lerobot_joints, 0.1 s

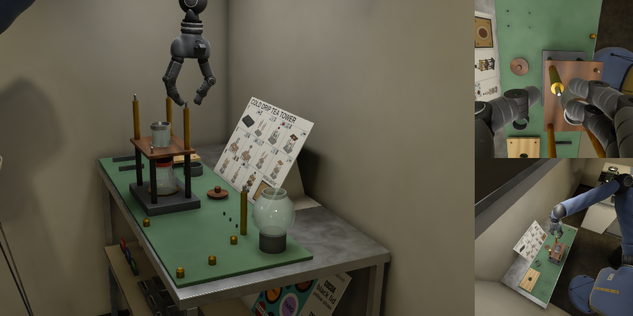R joints 136 25 -123 103 -73 41 -29, 722 -126 341, -7 -1 -100, -98 -16 7, 32, tips 0 -28 176, 15 27 178, -15 27 178. Torso joints 603. Base. Camera 482 -1605 643, 24 92 -31, 97 -25 1
{"j1.pos": 136.1, "j2.pos": 25.0, "j3.pos": -122.9, "j4.pos": 102.6, "j5.pos": -73.3, "j6.pos": 41.0, "j7.pos": -28.8, "grip.pos": 21, "thumb_x.pos": 0.0, "thumb_y.pos": -28.3, "thumb_z.pos": 176.3, "index_x.pos": 15.2, "index_y.pos": 26.7, "index_z.pos": 178.3, "middle_x.pos": -15.2, "middle_y.pos": 26.5, "middle_z.pos": 178.1, "t1.pos": 602.7, "forward.pos": 0.0, "left.pos": 0.0, "turn_left.pos": 0.0}

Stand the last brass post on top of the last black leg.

{"j1.pos": 140.1, "j2.pos": 24.0, "j3.pos": -127.0, "j4.pos": 100.8, "j5.pos": -72.2, "j6.pos": 44.7, "j7.pos": -31.7, "grip.pos": 21, "thumb_x.pos": 0.0, "thumb_y.pos": -28.0, "thumb_z.pos": 176.3, "index_x.pos": 15.2, "index_y.pos": 26.8, "index_z.pos": 178.2, "middle_x.pos": -15.2, "middle_y.pos": 26.9, "middle_z.pos": 178.6, "t1.pos": 603.0, "forward.pos": 0.0, "left.pos": 0.0, "turn_left.pos": 0.0}
